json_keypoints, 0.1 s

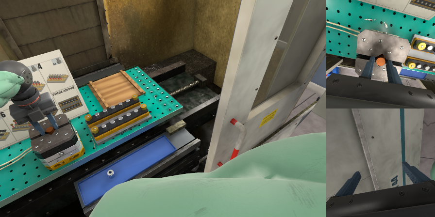R 240 -274 725, 81 8 -58, -57 -10 -81, 110. L 702 522 1083, 0 0 -100, 8 -100 0, 32. Base. Camera 135 370 1568, 64 -32 -70, -49 -87 -4
{"right": {"points": [142.3, -284.1, 794.2, 276.8, -267.9, 777.6, 202.5, -280.7, 671.7]}, "left": {"points": [702.4, 522.5, 1202.6, 704.5, 496.5, 1082.6, 700.2, 548.1, 1082.5]}, "base": [0.0, 0.0, 0.000]}

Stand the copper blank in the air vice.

{"right": {"points": [142.3, -284.2, 794.3, 276.8, -268.0, 777.7, 202.4, -280.6, 671.8]}, "left": {"points": [693.9, 515.4, 1226.4, 696.0, 489.4, 1106.5, 691.7, 540.9, 1106.3]}}
